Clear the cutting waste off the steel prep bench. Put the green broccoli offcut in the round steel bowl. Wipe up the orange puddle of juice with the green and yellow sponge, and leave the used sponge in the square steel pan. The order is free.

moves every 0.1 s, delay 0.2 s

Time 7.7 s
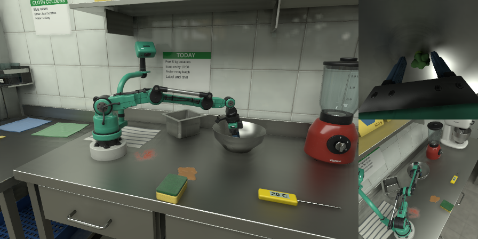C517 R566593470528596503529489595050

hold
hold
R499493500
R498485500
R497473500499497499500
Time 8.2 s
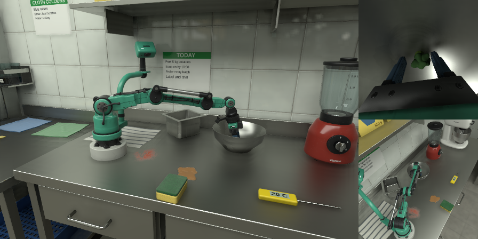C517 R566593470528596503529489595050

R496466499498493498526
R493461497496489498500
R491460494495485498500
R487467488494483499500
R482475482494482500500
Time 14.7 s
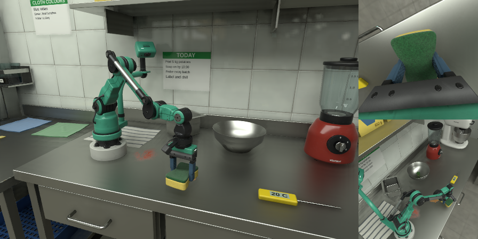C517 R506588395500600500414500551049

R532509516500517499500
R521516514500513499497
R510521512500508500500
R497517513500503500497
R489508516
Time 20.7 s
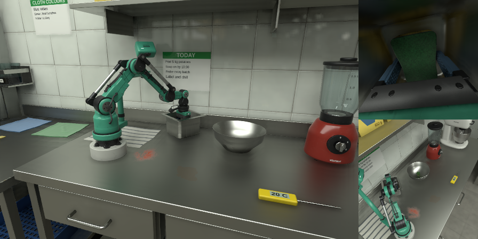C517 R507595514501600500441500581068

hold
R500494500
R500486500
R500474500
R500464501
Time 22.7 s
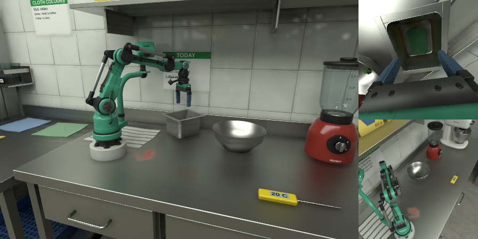C517 R507561514501600500441500581076

hold
hold
hold
hold
hold
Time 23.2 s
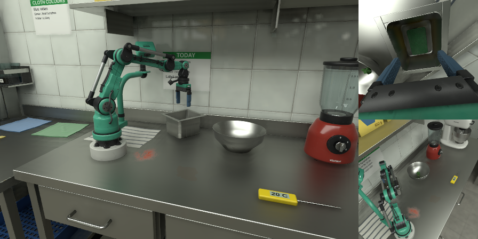C517 R507561514501600500441500581076

hold
hold
hold
hold
hold
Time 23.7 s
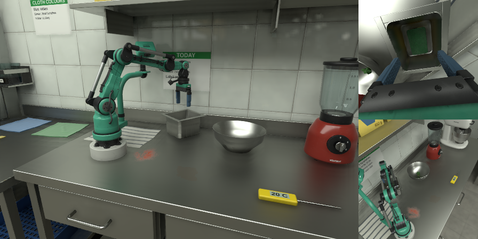C517 R507561514501600500441500581076

done
